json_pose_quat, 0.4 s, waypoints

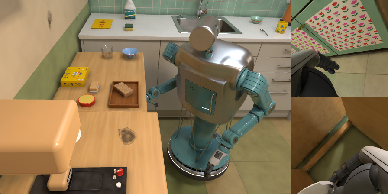R 369 -379 559, 51 -17 -84, 80 -27 54, 3, tips 15 34 125, 25 52 126, 6 52 126. L 290 220 448, 0 0 -100, -100 0 0, 96, tips 15 12 123, 21 -106 124, 4 -106 125. Camera 1169 469 1519, -61 -54 -58, -68 73 3
{"right": {"position": [0.369, -0.379, 0.559], "rotation": [0.229, 0.780, 0.558, 0.164], "gripper": 0.003, "thumb": [0.015, 0.034, 0.125], "index": [0.025, 0.052, 0.126], "middle": [0.006, 0.052, 0.126]}, "left": {"position": [0.290, 0.220, 0.448], "rotation": [0.000, 0.707, -0.707, -0.001], "gripper": 0.096, "thumb": [0.015, 0.012, 0.123], "index": [0.021, -0.106, 0.124], "middle": [0.004, -0.106, 0.125]}}

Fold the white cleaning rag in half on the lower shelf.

{"right": {"position": [0.439, -0.410, 0.559], "rotation": [0.253, 0.773, 0.555, 0.177], "gripper": 0.000, "thumb": [0.016, 0.050, 0.120], "index": [0.022, 0.043, 0.123], "middle": [0.006, 0.046, 0.122]}}
